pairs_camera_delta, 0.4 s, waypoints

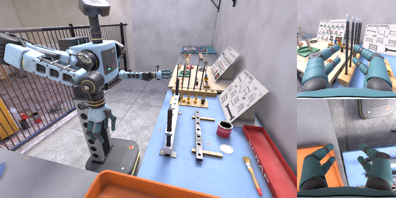R -184 139 592, 3 88 48, 38 -45 81, 59, tips 19 -38 131, 19 37 131, -19 37 131, -19 -37 131. L 195 -230 1304, 98 -12 13, 17 47 -86, 30, tips 19 23 131, 19 -23 131, -19 -23 131, -19 23 131. Base. Camera 618, -3 -88 -47

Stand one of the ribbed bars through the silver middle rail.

R: position x=+0 y=+0 z=+0 rotation rx=+0.0 ry=+0.0 rz=+0.1 grip=+1 thumb thumb_x=+0 thumb_y=+0 thumb_z=+0 index index_x=+0 index_y=+0 index_z=+0 middle middle_x=+0 middle_y=+0 middle_z=+0 ring ring_x=+0 ring_y=+0 ring_z=+0 | L: position x=+66 y=-6 z=+7 rotation rx=+0.5 ry=-0.4 rz=+1.6 grip=+1 index index_x=+0 index_y=+0 index_z=+0 middle middle_x=+0 middle_y=+0 middle_z=+0 ring ring_x=+0 ring_y=+0 ring_z=+0 | base forward=+0 left=+0 turn_left=+0.0
